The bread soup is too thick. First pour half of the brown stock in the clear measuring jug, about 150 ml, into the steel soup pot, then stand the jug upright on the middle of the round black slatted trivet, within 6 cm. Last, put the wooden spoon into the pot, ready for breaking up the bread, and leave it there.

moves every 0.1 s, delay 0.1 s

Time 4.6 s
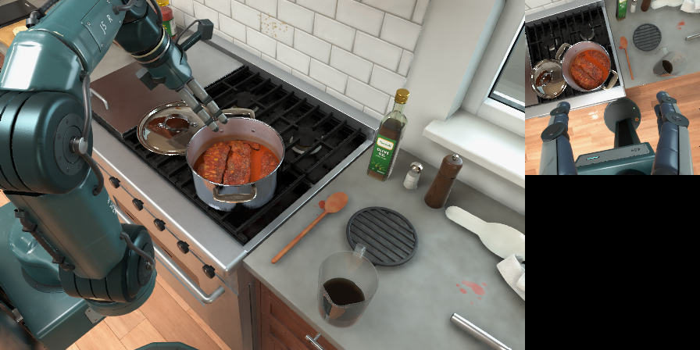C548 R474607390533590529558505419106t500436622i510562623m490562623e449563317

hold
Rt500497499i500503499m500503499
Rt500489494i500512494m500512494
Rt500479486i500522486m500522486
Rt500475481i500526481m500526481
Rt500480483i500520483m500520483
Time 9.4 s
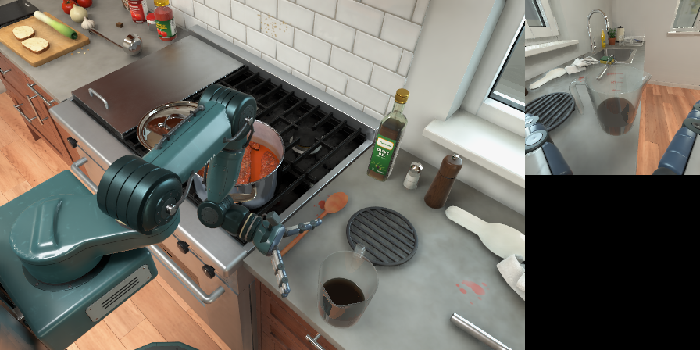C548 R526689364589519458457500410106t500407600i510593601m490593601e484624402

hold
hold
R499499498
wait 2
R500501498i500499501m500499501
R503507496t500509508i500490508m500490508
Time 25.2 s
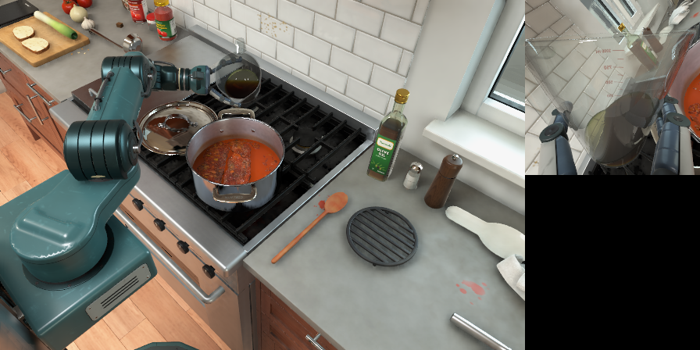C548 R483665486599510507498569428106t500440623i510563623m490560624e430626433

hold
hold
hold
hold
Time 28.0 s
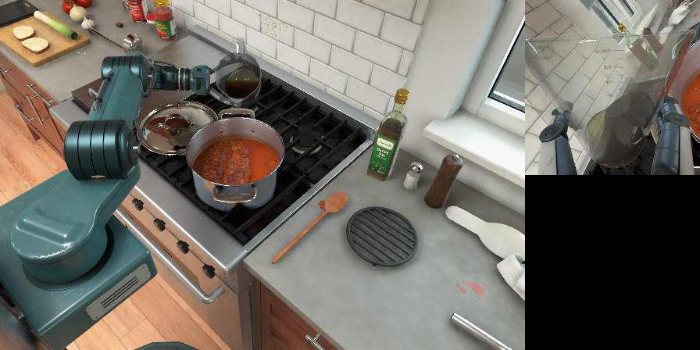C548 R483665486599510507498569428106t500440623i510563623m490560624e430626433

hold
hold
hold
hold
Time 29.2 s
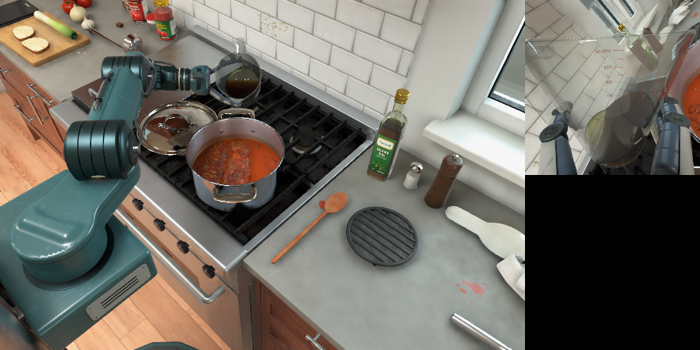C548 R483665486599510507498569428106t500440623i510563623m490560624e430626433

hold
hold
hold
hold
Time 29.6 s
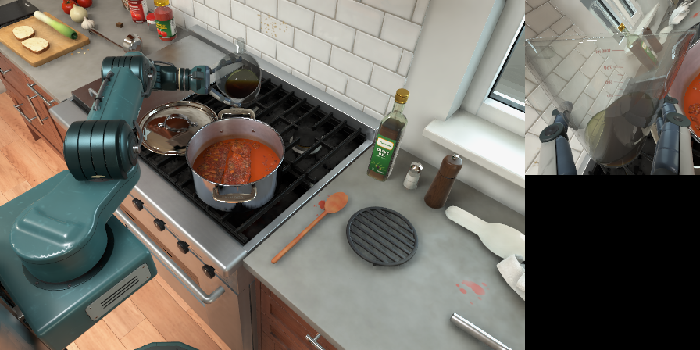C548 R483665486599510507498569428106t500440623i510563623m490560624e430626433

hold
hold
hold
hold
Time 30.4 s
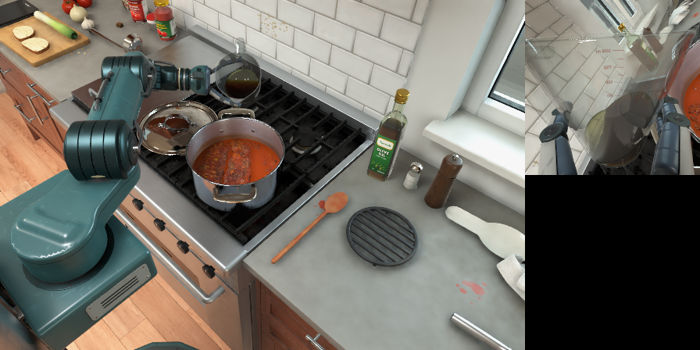C548 R483665486599510507498569428106t500440623i510563623m490560624e430626433

R507496491497501500500
R516494482494501500500
R526493473490502501500
R533491467487503501500
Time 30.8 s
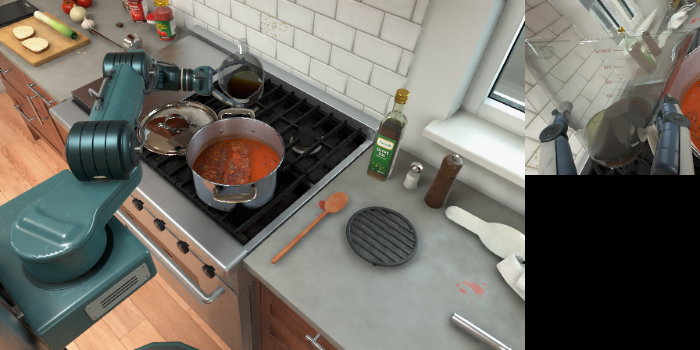C548 R487664482599511506498564423106t500440623i510563623m490560624e435619432

R536491464486503501500
R536492463486503501500
R537493463486503502500
R537495464487503502500
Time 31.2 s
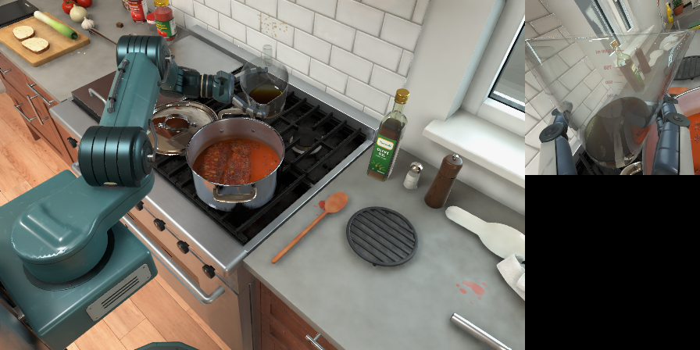C548 R504661466599513499493545411106t500440623i510563623m490560624e447609427

R537498463487503502500
R537499463487503501500
R537501463488503501500
R536503463489503502500
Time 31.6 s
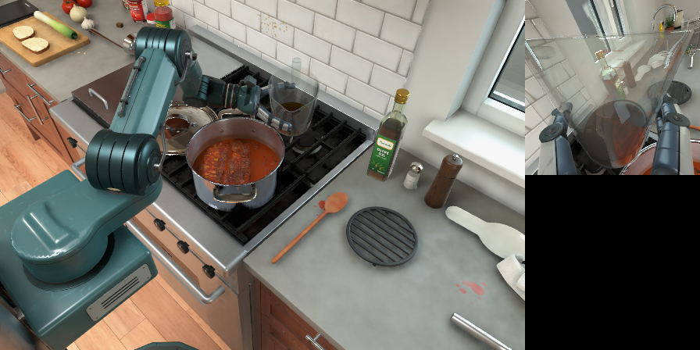C548 R520661451599515492488526404106t500440623i510563623m490560624e459604422

R536505464490503502500
R536507464490503502500
R536510464490503502500
R535513465492503501500
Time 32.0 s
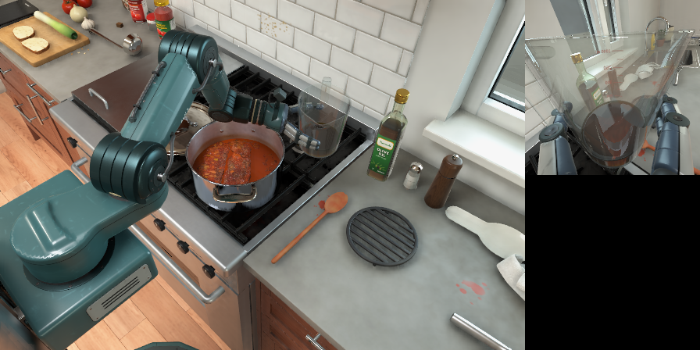C548 R539665433597516484483508402106t500439623i510563623m490559624e472605415

R534516465494502501500
R534517465495502501500
R534516465497503501500i500464505m500465504
R534516466
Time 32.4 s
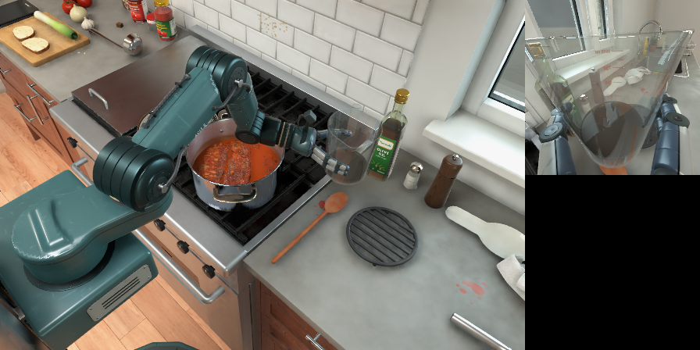C548 R552671420597516480479500402106t500439623i510562623m490559625e484612408

R534517466500502500500
R534518466500502500500
R531523469501502500500
R525529474501502500500
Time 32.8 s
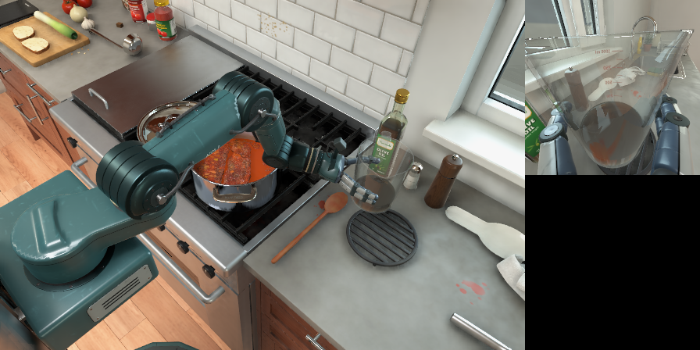C548 R568680406596516476476499403106t500439623i510562623m490559625e495622398

R514537484
R505540494
R499534499
R497525501
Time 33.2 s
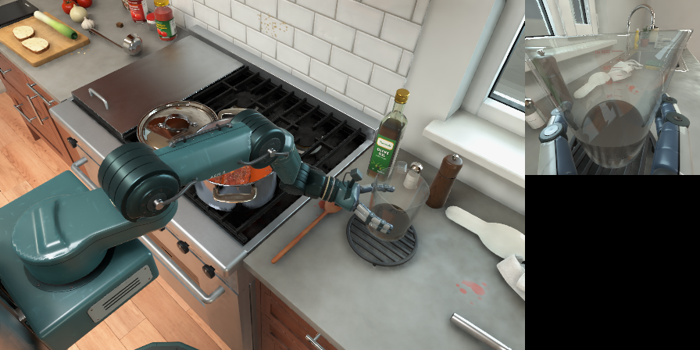C548 R574697400595517474474500403106t500439623i510562623m490559625e495640394

R498517500
R499511499
R499505499
hold
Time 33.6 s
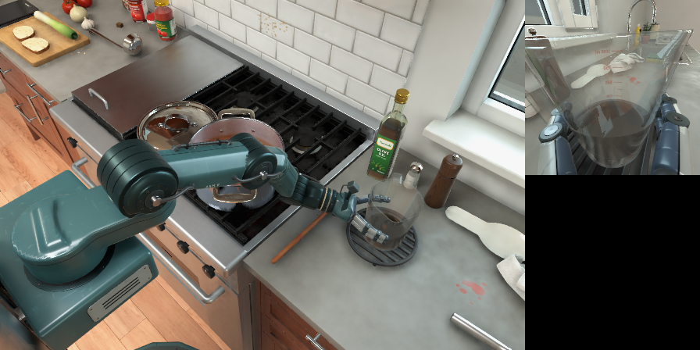C548 R574704400595516475474500403106t500439623i510562623m490559625e493648392

hold
hold
Rt500532505i500470506m500471505
Rt500513504i500488504m500488503
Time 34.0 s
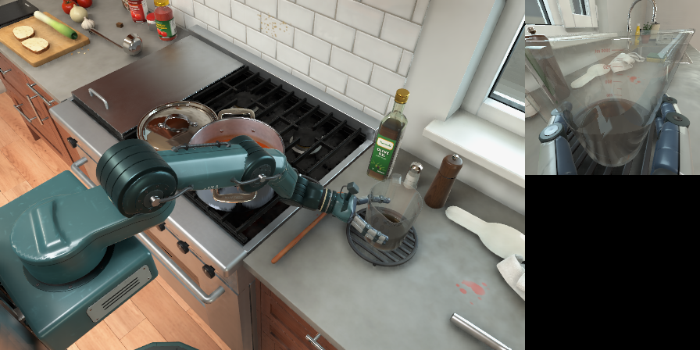C548 R574704400595517475474500403106t500439623i510562623m490559625e493648392

Rt500499500i500501500m500501500
Rt500498500i500502499m500502499
Rt500498500i500502499m500503499
R499500499t500497499i500503498m500503498
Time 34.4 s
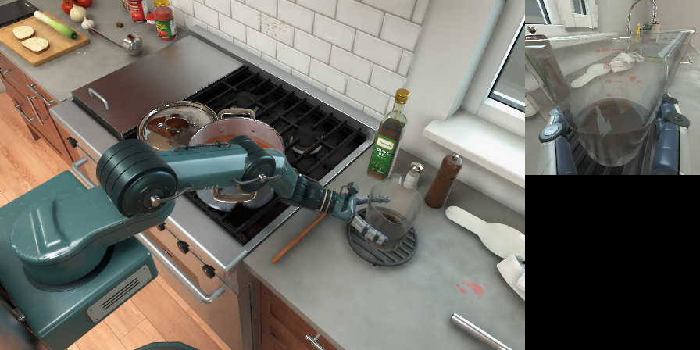C548 R574704400595517475475500403106t500436622i510565622m490562624e493648392

Rt500492495i500507495m500508495
Ri500506496
Rm500506496
Ri500501499m500504498
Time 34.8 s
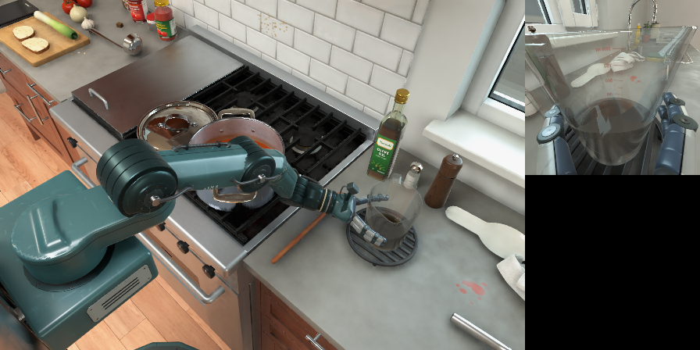C548 R574704400595517475475500403106t500429618i510571618m490568620e493649392

hold
hold
R498499499
R493498501t500501500
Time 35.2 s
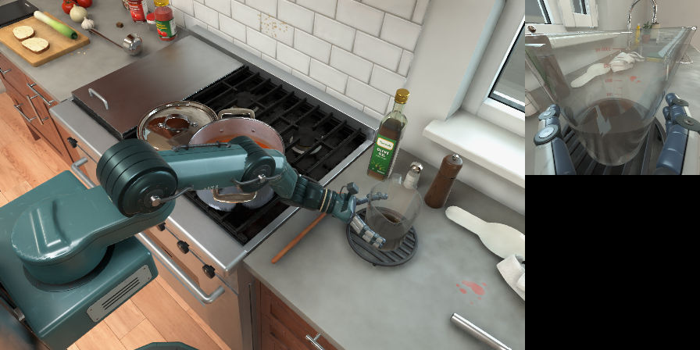C548 R574704400595517475475500403106t500427617i510571618m490571618e493648392

R486495502
R478492505
R470488507
R467484507
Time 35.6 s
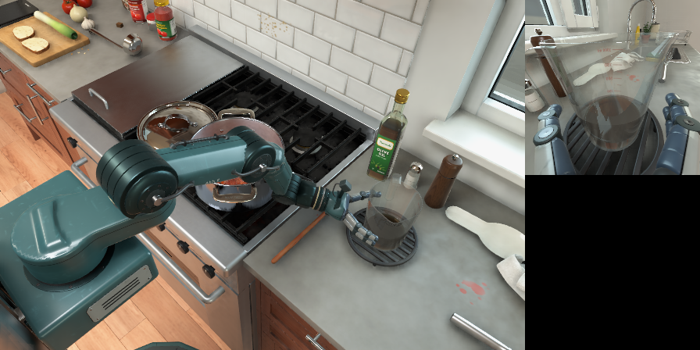C548 R565701402595517475475500403106t500428617i510571618m490571618e492640398

R468480509
R474482508
R481487505
R489493503
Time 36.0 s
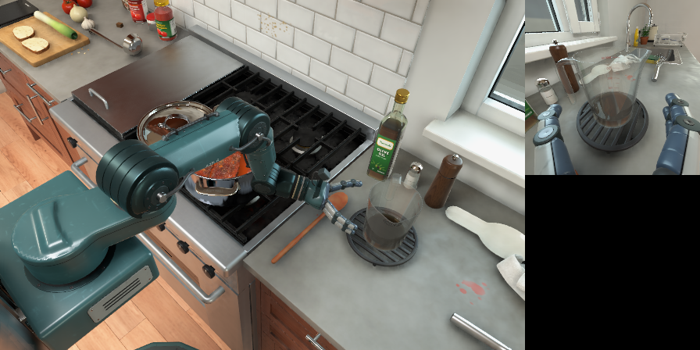C548 R555695405595517475475500403106t500428617i510571618m490571618e488630405

hold
hold
hold
hold
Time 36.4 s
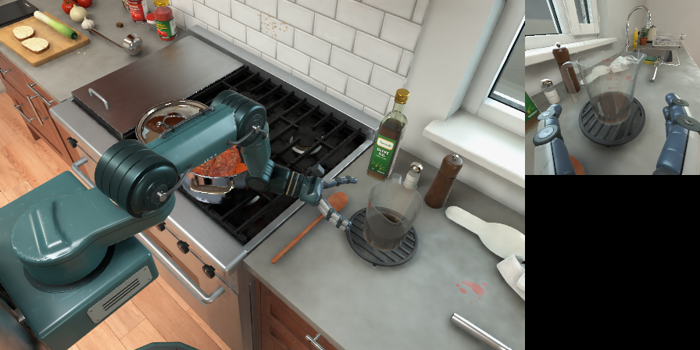C548 R553694405595517475475500403106t500428617i510571618m490571618e488630405

hold
hold
hold
hold
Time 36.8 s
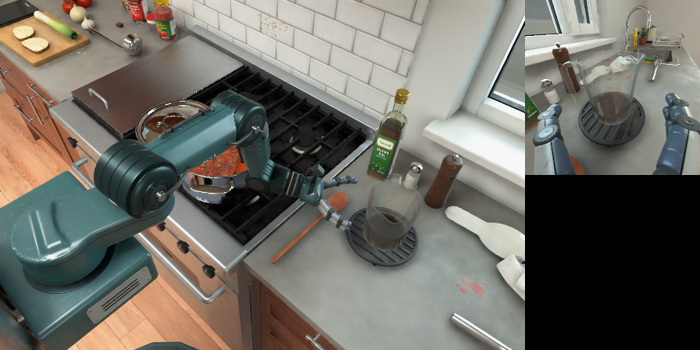C548 R553694405595517475474500403106t500428617i510571618m490571618e488630405

R498499502
hold
hold
hold
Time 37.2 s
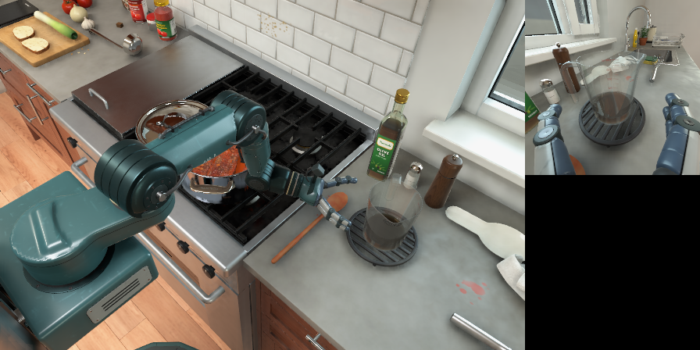C548 R553694405595517475474500403106t500428617i510571618m490571618e488630406

hold
hold
hold
hold
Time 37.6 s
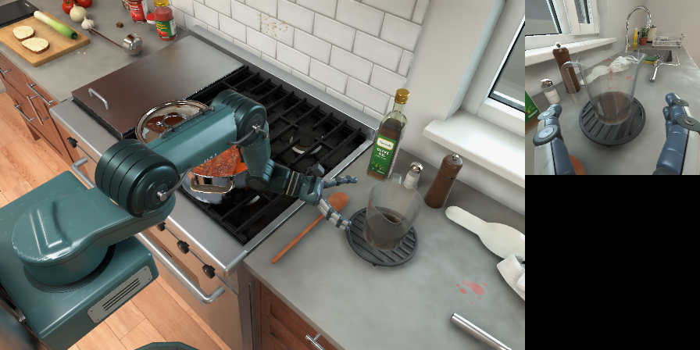C548 R553694405595517475474500403106t500428617i510571618m490571618e488630406

hold
hold
hold
hold
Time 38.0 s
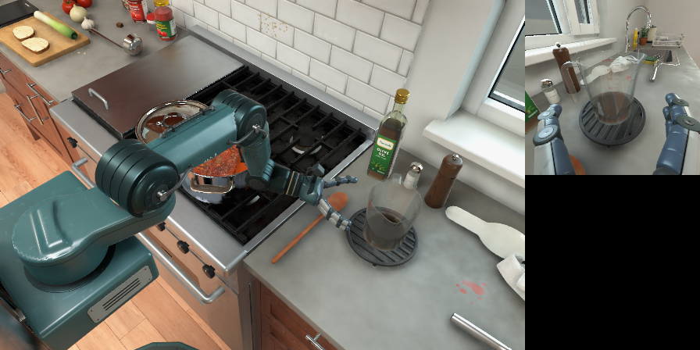C548 R553694405595517475474500403106t500428617i510571618m490571618e488630406

hold
hold
hold
hold
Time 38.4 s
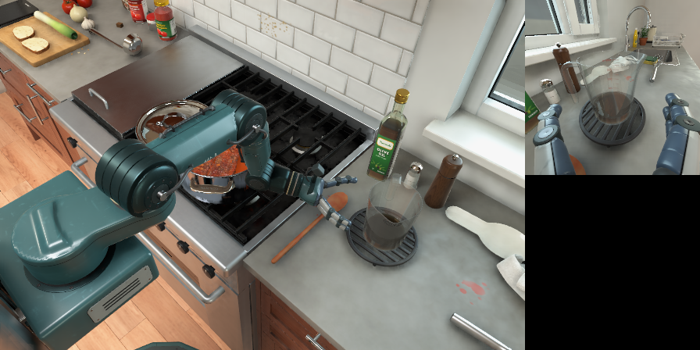C548 R553694405595517475474500403106t500428617i510571618m490571618e488629406

hold
hold
hold
hold
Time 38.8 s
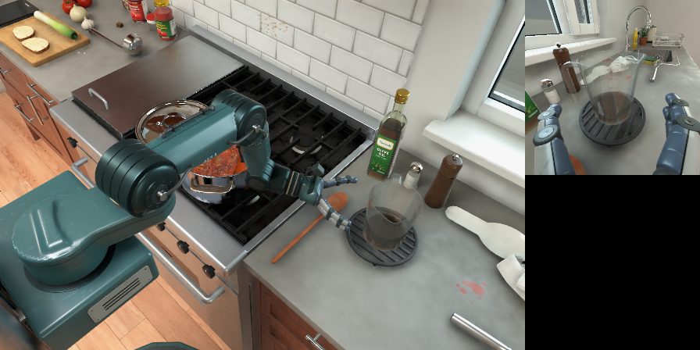C548 R553694405595517475474500403106t500428617i510571618m490571618e488629406

hold
hold
hold
hold
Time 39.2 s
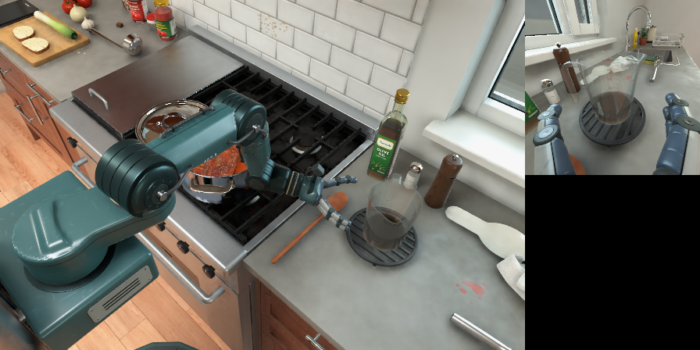C548 R553694405595517475474500403106t500428617i510571618m490571618e488629406

hold
hold
hold
hold
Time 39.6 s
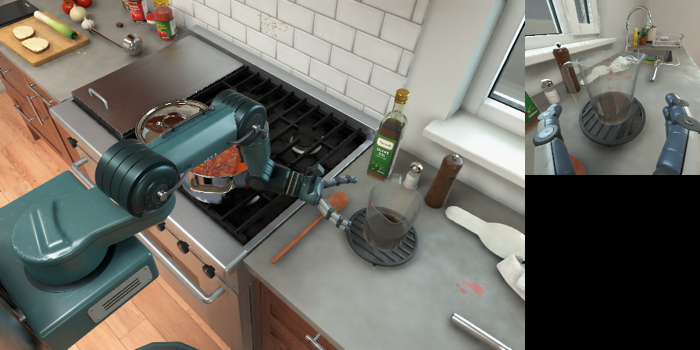C548 R553694405595517475474500403106t500428617i510571618m490571618e488629406

hold
hold
hold
hold
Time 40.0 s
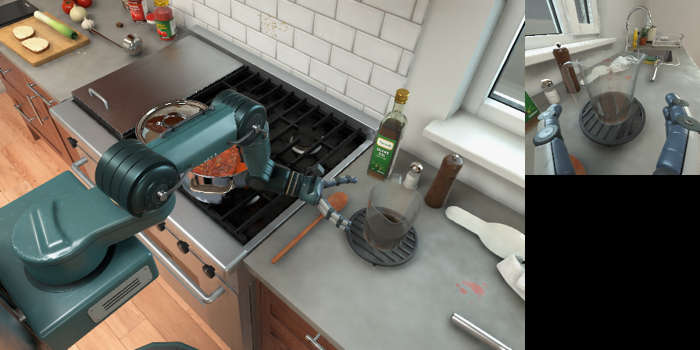C548 R553694405595517475474500403106t500428617i510571618m490571618e488629406

hold
hold
hold
hold
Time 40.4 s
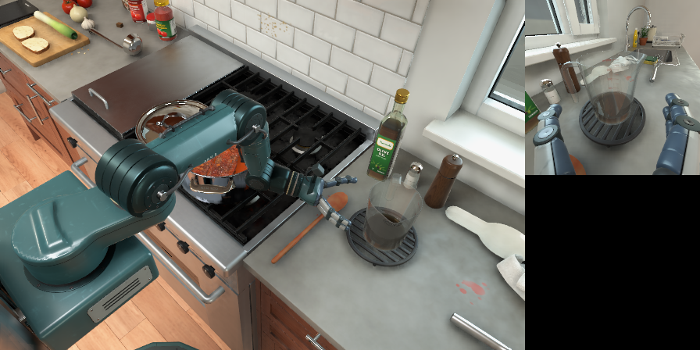C548 R553694405595517475474500403106t500428617i510571618m490571618e488629406

hold
hold
hold
hold
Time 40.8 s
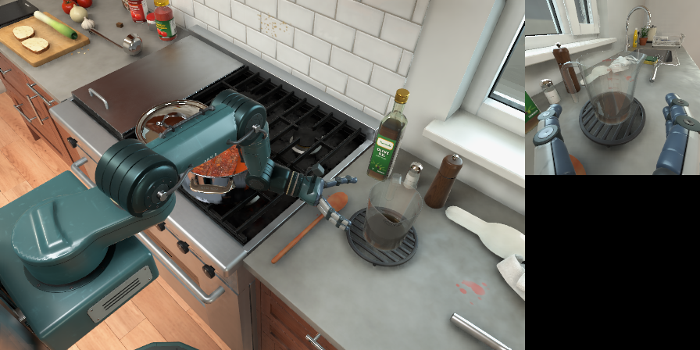C548 R553694405595517475474500403106t500428617i510571618m490571618e488629406

hold
hold
hold
hold
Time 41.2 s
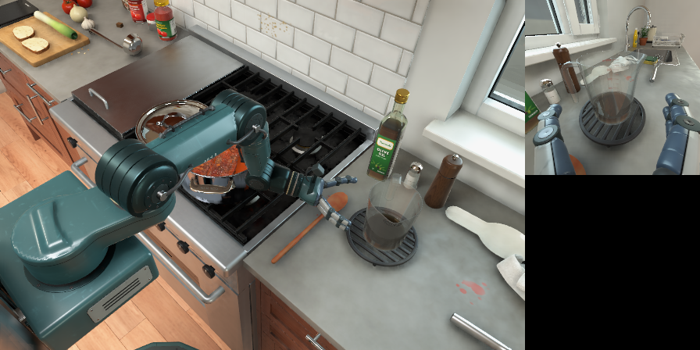C548 R553694405595517475474500403106t500428617i510571618m490571618e488629406

hold
hold
hold
hold
